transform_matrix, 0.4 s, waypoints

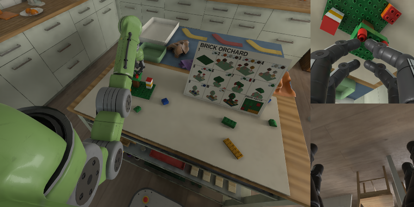R 157 -589 817, -6 -20 -98, 96 -27 0, 126, tips 18 -74 147, 18 74 147, -18 74 147, -18 -74 147. L 631 378 1014, 17 12 -98, -58 81 -1, 5, tips 18 10 147, 18 -10 146, -18 -11 146, -18 11 146. Base. Head 24 52. Camera 102 30 1512, 56 25 -79, 40 -92 0
right matrix: 0.267 0.962 -0.057 0.157 0.940 -0.273 -0.202 -0.589 -0.210 0.000 -0.978 0.817; gripper: 0.126; thumb: 0.018 -0.074 0.147; index: 0.018 0.074 0.147; middle: -0.018 0.074 0.147; ring: -0.018 -0.074 0.147
left matrix: -0.795 -0.581 0.175 0.631 -0.570 0.814 0.115 0.378 -0.209 -0.008 -0.978 1.014; gripper: 0.005; thumb: 0.018 0.010 0.147; index: 0.018 -0.010 0.146; middle: -0.018 -0.011 0.146; ring: -0.018 0.011 0.146
base: 0.000 0.000 0.000
head: 0.411 0.909

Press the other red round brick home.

right matrix: 0.267 0.962 -0.057 0.157 0.941 -0.273 -0.202 -0.589 -0.210 0.000 -0.978 0.817
left matrix: -0.794 -0.581 0.176 0.631 -0.570 0.814 0.115 0.377 -0.210 -0.009 -0.978 1.016; gripper: 0.021; thumb: 0.018 0.019 0.146; index: 0.018 -0.019 0.146; middle: -0.018 -0.019 0.146; ring: -0.018 0.019 0.146
head: 0.413 0.909
